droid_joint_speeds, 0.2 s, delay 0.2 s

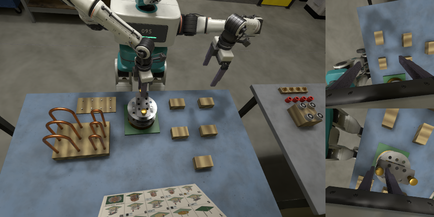R joints 139 9 -125 106 136 -61 148, 369 -24 186, 0 0 -100, 98 21 0, 36. L joints 130 69 -96 119 118 -109 -34, 330 308 281, 0 0 -100, 100 4 0, 128. Torso joints 326. Base. Camera 898 -77 872, -52 18 -84, 11 98 15

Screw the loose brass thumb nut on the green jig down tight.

[-0.33, 0.19, 0.36, -0.01, -0.41, -0.28, -1.87, 0.72, 0.01, 0.00, 0.01, -0.01, 0.01, -0.01, 0.00, 0.00, -0.005, 0.000, 0.000, 0.00]
